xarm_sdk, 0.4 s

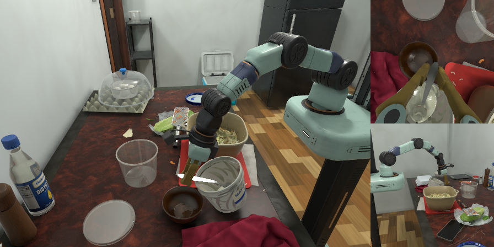R 490 133 843, 30 2 -95, -15 -99 -7, 12. Camera 534 583 1281, -8 -85 -51, -100 10 -1
arm.set_servo_cartesian([490.1, 132.8, 843.2, -175.7, -17.1, -9.7])
arm.set_gripper_position(101)

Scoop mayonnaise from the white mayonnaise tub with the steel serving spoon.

arm.set_servo_cartesian([492.6, 132.7, 847.7, -175.6, -12.1, -9.7])
arm.set_gripper_position(0)
